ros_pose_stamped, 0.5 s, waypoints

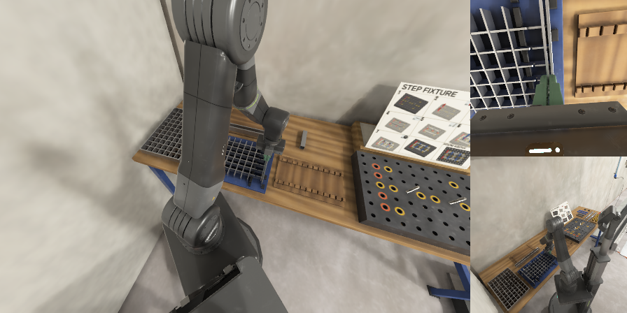R 170 -381 69, -1 0 -100, -76 -64 1, 2. Base. Head -32 54. Camera -108 -40 659, 50 -30 -81, -52 -85 0
pose: {position: {x: 0.1705, y: -0.3810, z: 0.0687}, orientation: {x: 0.907, y: -0.422, z: -0.002, w: 0.003}}
gripper: {position: 0.0019}
base: {forward: 0.0000, left: 0.0000, turn_left: 0.000}
head: {pan: -0.551, tilt: 0.948}

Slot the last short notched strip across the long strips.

pose: {position: {x: 0.1916, y: -0.3632, z: 0.0584}, orientation: {x: 0.908, y: -0.419, z: -0.001, w: 0.004}}
gripper: {position: 0.0000}
base: {forward: 0.0001, left: 0.0001, turn_left: 0.000}
